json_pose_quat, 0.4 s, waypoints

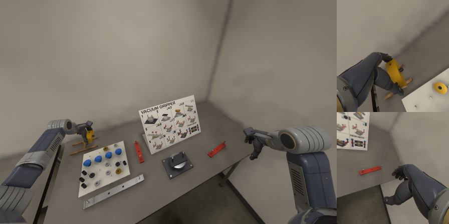R 392 -389 240, 0 0 -100, 92 -39 0, 72, tips 15 3 124, 21 91 125, 4 90 125, -13 91 121, -28 91 109. L 643 491 94, 1 0 -100, -97 -25 -1, 92, tips 15 8 124, 24 -99 125, 6 -99 126, -10 -41 57, -21 -40 52. Base. Camera 120 -5 678, 79 -5 -61, -7 -100 0
{"right": {"position": [0.392, -0.389, 0.240], "rotation": [0.000, 0.833, 0.553, -0.001], "gripper": 0.072, "thumb": [0.015, 0.003, 0.124], "index": [0.021, 0.091, 0.125], "middle": [0.004, 0.090, 0.125], "ring": [-0.013, 0.091, 0.121], "little": [-0.028, 0.091, 0.109]}, "left": {"position": [0.643, 0.491, 0.094], "rotation": [0.003, -0.792, 0.611, -0.001], "gripper": 0.092, "thumb": [0.015, 0.008, 0.124], "index": [0.024, -0.099, 0.125], "middle": [0.006, -0.099, 0.126], "ring": [-0.010, -0.041, 0.057], "little": [-0.021, -0.040, 0.052]}, "base": [0.000, 0.000, 0.000]}

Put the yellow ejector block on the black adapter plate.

{"right": {"index": [0.021, 0.090, 0.125], "little": [-0.028, 0.093, 0.108]}, "left": {"position": [0.617, 0.405, 0.128], "rotation": [0.001, -0.715, 0.699, -0.001], "gripper": 0.078, "thumb": [0.017, -0.039, 0.125], "index": [0.022, -0.071, 0.126], "middle": [0.006, -0.076, 0.124], "ring": [-0.010, -0.042, 0.056], "little": [-0.021, -0.041, 0.051]}}
